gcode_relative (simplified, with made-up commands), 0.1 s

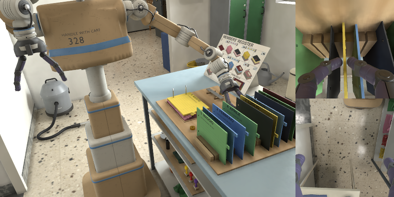R 470 -216 394, 0 0 -100, 0 100 0, 126, tips 0 -74 146, 0 74 147. L 514 567 87, 77 -1 -64, 1 100 0, 6, tips 0 12 146, 0 -11 146. Base. Camera 1302 -103 679, -85 26 -46, 34 94 -10

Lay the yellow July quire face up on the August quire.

T2 G91 G1 X0.0 Y0.0 Z0.0 A0.0 B0.0 C0.0 S6.5
